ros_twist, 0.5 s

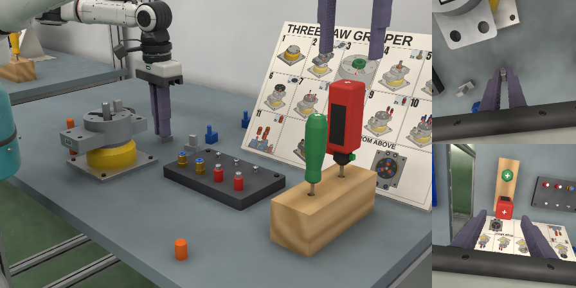R 577 -335 278, 0 0 -100, -25 97 0, 70. L 472 137 30, 0 0 -100, -13 99 0, 13. Base. Camera 53 -853 414, 46 81 -37, 86 -50 -3

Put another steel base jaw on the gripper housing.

right_twist: {linear: {x: 0.000, y: 0.000, z: 0.000}, angular: {x: 0.00, y: 0.00, z: 0.00}}
right_gripper: {position: 0.070}
left_twist: {linear: {x: -0.001, y: -0.002, z: 0.029}, angular: {x: 0.00, y: 0.00, z: 0.00}}
left_gripper: {position: 0.000}
cmd_vel: {linear: {x: 0.000, y: 0.000}, angular: {z: 0.000}}
